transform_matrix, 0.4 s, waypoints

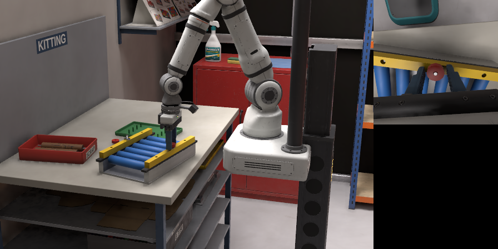R 361 182 96, 1 0 -100, 0 100 0, 40. Base. Camera -233 2004 780, 27 -91 -30, -96 -28 0
matrix: -1.000 -0.004 0.010 0.361 -0.004 1.000 0.002 0.182 -0.010 0.002 -1.000 0.096; gripper: 0.040
base: 0.000 0.000 0.000

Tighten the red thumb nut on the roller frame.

matrix: -1.000 -0.022 0.008 0.361 -0.022 1.000 0.005 0.182 -0.008 0.005 -1.000 0.096; gripper: 0.020
